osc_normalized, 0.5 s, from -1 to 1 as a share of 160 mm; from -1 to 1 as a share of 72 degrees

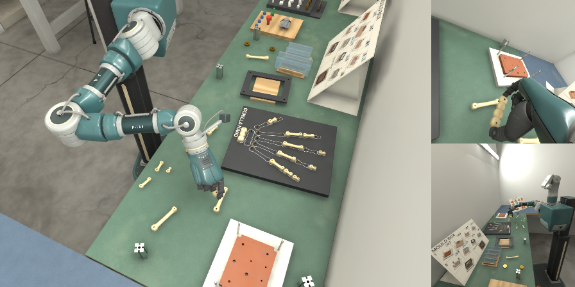R 352 -523 77, -1 0 -100, 60 -80 0, 46, tips 15 5 124, 15 87 125, 6 45 63, -10 42 56, -22 42 51. Base. Camera 439 -959 877, -10 59 -80, 99 16 -1

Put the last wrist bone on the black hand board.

[0.176, 0.449, -0.006, -0.003, 0.001, 0.553, 0.37, 0.000, 0.000, 0.000, 0.000, 0.000, 0.000, 0.000, 0.000, 0.000, 0.000, 0.000, 0.000, 0.000, 0.000, 0.000, 0.000, 0.000, 0.000]
